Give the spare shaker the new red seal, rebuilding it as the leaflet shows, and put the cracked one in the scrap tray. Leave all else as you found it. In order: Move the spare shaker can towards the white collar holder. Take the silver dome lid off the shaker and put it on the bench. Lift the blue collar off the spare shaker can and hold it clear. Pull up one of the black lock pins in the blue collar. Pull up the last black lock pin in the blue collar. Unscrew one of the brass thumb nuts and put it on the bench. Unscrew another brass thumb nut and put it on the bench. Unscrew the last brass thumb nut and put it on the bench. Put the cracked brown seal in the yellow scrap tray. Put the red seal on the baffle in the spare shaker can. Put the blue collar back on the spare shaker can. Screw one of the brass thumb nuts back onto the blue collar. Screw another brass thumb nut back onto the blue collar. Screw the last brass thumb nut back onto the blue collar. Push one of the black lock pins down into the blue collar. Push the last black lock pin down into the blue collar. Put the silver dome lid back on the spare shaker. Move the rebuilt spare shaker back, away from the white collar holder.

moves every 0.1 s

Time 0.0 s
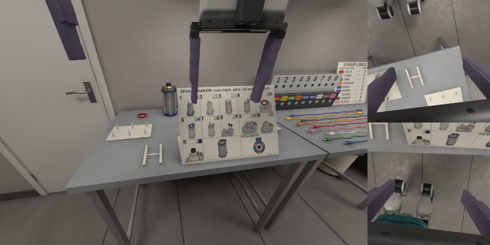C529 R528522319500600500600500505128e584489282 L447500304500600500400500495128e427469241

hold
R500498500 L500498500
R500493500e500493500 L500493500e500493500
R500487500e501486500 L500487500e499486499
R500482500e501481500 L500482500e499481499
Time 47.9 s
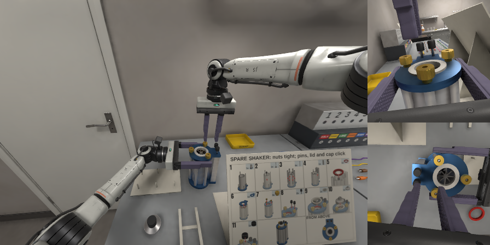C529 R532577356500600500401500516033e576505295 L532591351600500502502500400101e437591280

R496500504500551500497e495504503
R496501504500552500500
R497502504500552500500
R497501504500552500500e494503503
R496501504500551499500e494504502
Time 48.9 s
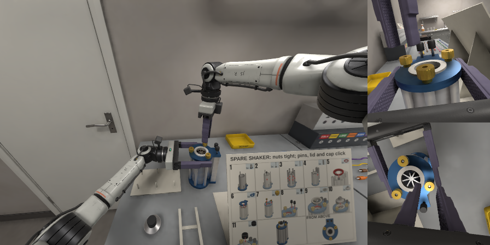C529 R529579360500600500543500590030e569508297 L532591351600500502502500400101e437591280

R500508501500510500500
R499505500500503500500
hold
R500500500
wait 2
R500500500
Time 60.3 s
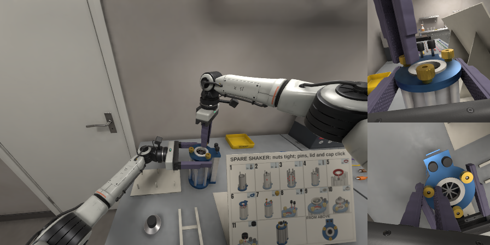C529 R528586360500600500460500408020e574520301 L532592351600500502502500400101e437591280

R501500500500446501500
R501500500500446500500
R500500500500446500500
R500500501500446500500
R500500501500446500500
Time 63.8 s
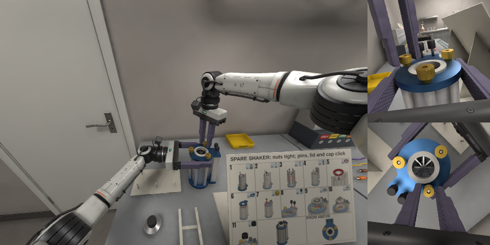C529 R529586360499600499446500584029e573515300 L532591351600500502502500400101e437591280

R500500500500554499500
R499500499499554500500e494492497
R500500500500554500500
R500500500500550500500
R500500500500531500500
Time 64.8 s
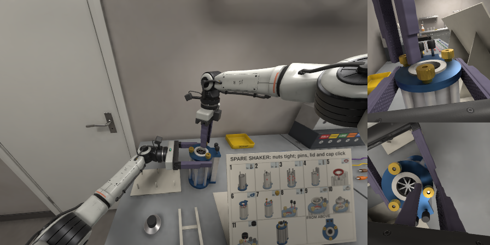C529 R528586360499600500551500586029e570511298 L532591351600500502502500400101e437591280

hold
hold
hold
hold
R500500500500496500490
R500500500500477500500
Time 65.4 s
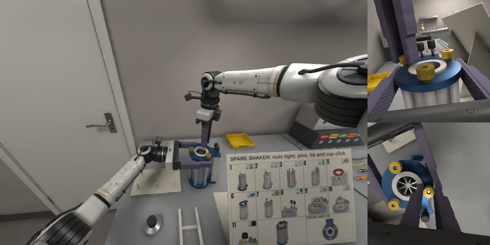C529 R528586360499600500545500590020e570511298 L532591351600500502502500400101e437591280

R500500500500457500500
R500500500500448500500
R500500500500446500500
R500500500500446500500
R500500501500446500500
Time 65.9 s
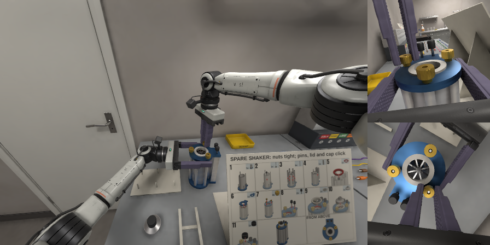C529 R528586360500600499449500586020e572514299 L532591351600500502502500400101e437591280

R500500501500446500500
R500500500500446500500
R500500500500446501500
R500500501500446501500e502502500
R500500501501446501500
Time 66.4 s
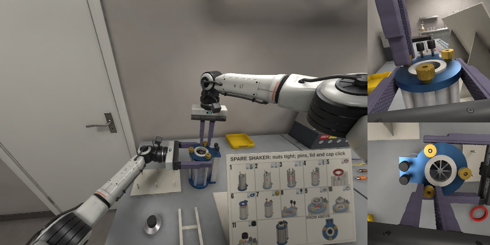C529 R528586360500600499400500499020e573517300 L532591351600500502502500400101e437591280

R500500501501446500500
R500500501500446500500
R500500501500446501500
R500500501500446501500
R500500500500446501500
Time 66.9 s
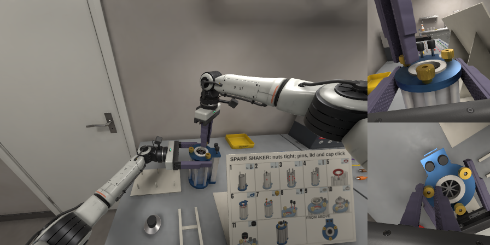C529 R528586360500600499451500413020e574520301 L532591351600500502502500400101e437591280

R500500500500446501500
R500500501500445501500
R500500501500445501500
R500500500500446501500
R500500500500446500500e501500499
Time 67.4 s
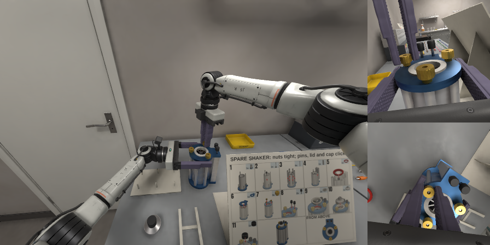C529 R528586360500600499551500414020e575522302 L532591351600500502502500400101e437591280

R500500500500446500500
R500500501500446500500
R500500501501446500500
R500500500501446501500
R500500500500450500515
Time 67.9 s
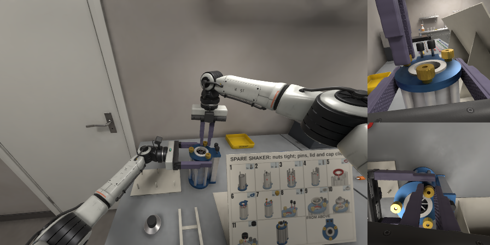C529 R528586360500600500600500500020e575523302 L532591351600500502502500400101e437591280

R500500500500469500509
hold
hold
R500500500500500500500
hold
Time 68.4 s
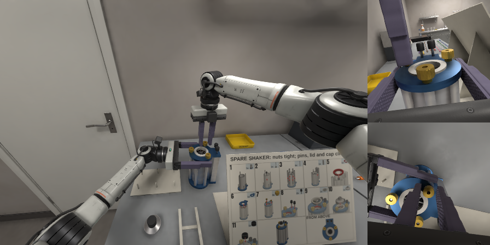C529 R528586360500600500598500518029e575524302 L532591351600500502502500400101e437591280

R500500500500504500500
R500500500500523500500
R500500500500544500500
R500500500500552500500
R500500500500554500500e499494499
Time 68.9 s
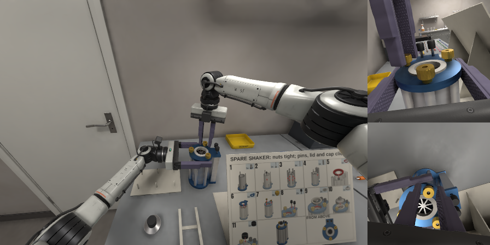C529 R529586360500600500589500454029e575523302 L532591351600500502502500400101e437591280

R500500500500554500500
R499499500500554500500
R500500500500554500500
R500500500500554500500
R500500500500554500500
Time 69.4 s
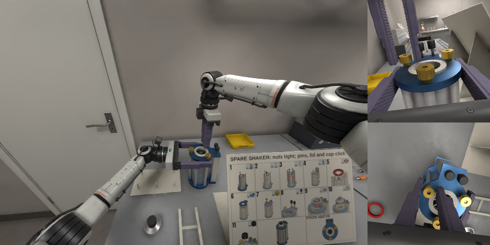C529 R528586360500600500504500400029e575521301 L532591351600500502502500400101e437591280

R500500500500554500500
R500500500500554500500e499494498
R500500500500554500500
R500500500500554500500
R500500500500554500500
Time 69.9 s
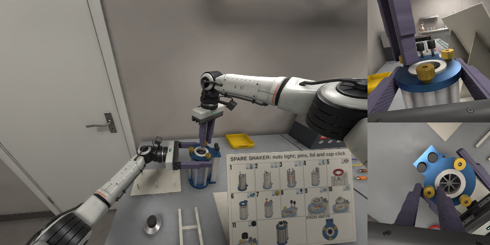C529 R529586360500600500416500446029e574519301 L532591351600500502502500400101e437591280

R500500500500554500500
R500500500500554500500
R500500500500554500500e498493498
R500499500500554500500
R500499500500554500500
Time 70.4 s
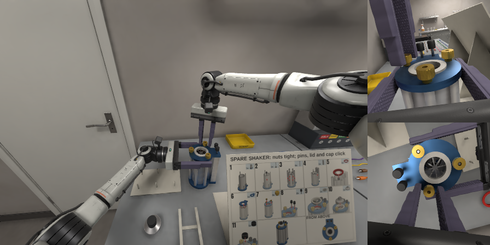C529 R529586361500600500411500546029e573516300 L532591351600500502502500400101e437591280

R500500500500554500500
R500500500500554500500
R499500500499554500500
R500500500499554500500
R500500500500554500500
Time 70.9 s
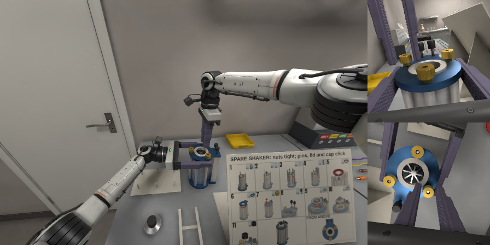C529 R528586361499600500495500600029e572514299 L532591351600500502502500400101e437591280

R500500500500554499500e495492496
R500500500499550500500
R500500500500531500500
hold
R500500500500501500500
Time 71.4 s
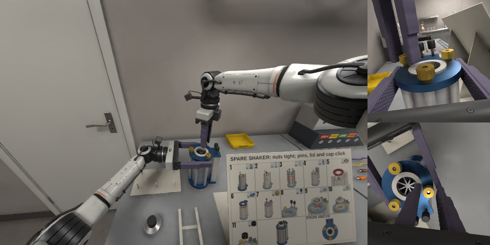C529 R528586360500600500551500586029e570511298 L532591351600500502502500400101e437591280

R500500500
R500500500500500500484
R500500500
hold
hold
hold
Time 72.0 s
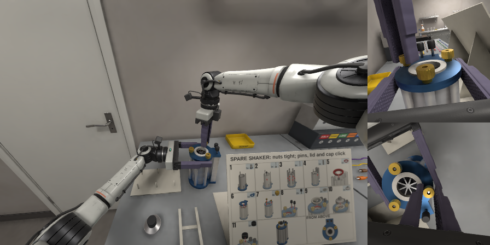C529 R528586360500600500551500586020e570511298 L532591351600500502502500400101e437591280

hold
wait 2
R500500500500496500490
R500500500500477500500
R500500500500456500500
R500500500500448500500
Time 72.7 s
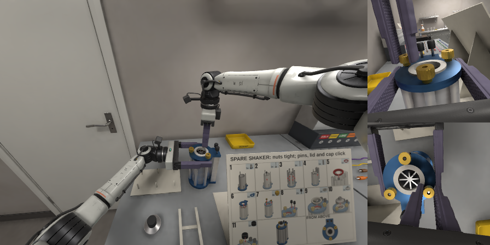C529 R528586360500600500508500600020e571512299 L532591351600500502502500400101e437591280

R500500500500446500500
R500500500500446500500
R500500501500446500500
R500500501500446500500
R500500501500446500500e501502500
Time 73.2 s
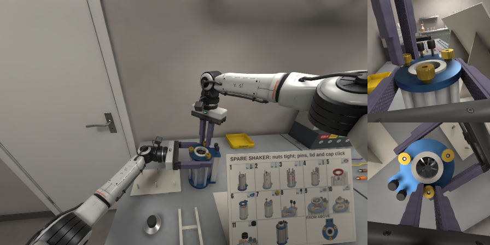C529 R528586360500600499418500558020e573516300 L532591351600500502502500400101e437591280

R500500501500446500500
R500500501500446501500
R500500501500446501500
R500500501501446501500
R500500501501446501500
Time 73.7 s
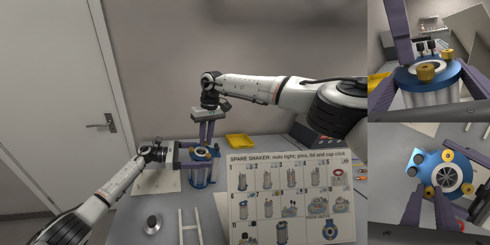C529 R528586360500600500409500458020e574518301 L532591351600500502502500400101e437591280

R500500501500446501500
R499500501500446501500
R499500501500446501500
R499500501500446501500
R499500501500446501500
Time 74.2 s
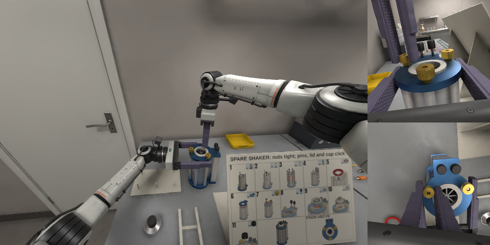C529 R528586360500600499490499400020e574521301 L532591351600500502502500400101e437591280

R499500500500445501500e501499499
R499500500500445501500
R499500500500446500500
R499500500500446501500
R499500500500446501500
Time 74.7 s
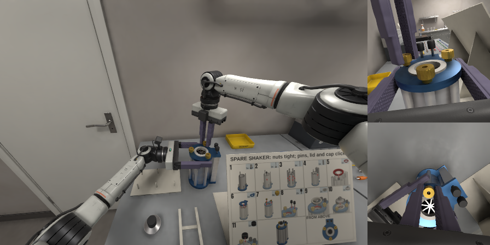C529 R528585360500600499581500442020e575522302 L532591351600500502502500400101e437591280

R499500500500446500500
R500500500500446500500
R500500500500449501515
R500500500500469501509
R500500500500490500500
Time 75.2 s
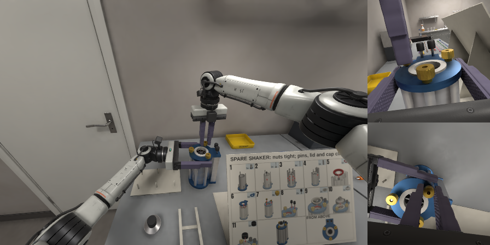C529 R528585360500600499598500517026e575524302 L532591351600500502502500400101e437591280

hold
R500500500500504500500
R500500500500523500500
R500500500500544500500
R499499500500553500500
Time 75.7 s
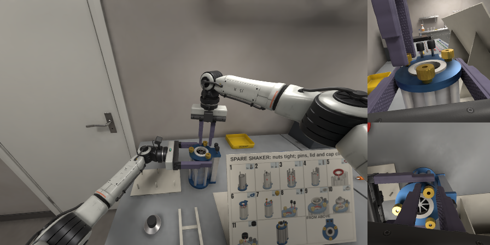C529 R528586360500600499596500473029e575524302 L532591351600500502502500400101e437591280

R500499500500554500500
R500500500500554500500e500494498
R500501500500554500500
R500500500500554500500
R500500500500554500500
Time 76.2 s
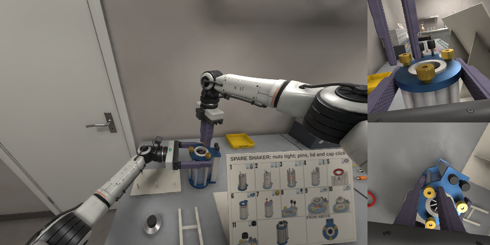C529 R528585360500600500525500403029e575521301 L532591351600500502502500400101e437591280

R500500500500554500500
R500500500500554500500
R500500500500554500500
R500500500500554500500
R500500500500554500500e498493499
